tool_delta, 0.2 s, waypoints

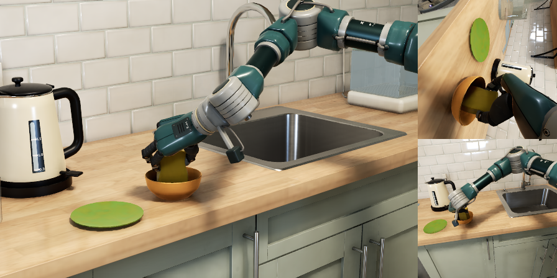R -80 414 1392, -15 68 72, -96 8 -28, 46, tips 18 15 125, 21 76 126, 2 76 124, -10 41 66, -22 39 60. Camera 1397, 0 25 97, 100 0 0

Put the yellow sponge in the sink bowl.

R502500499485499486485t501506500i500496500m500498500r500500500l500500500
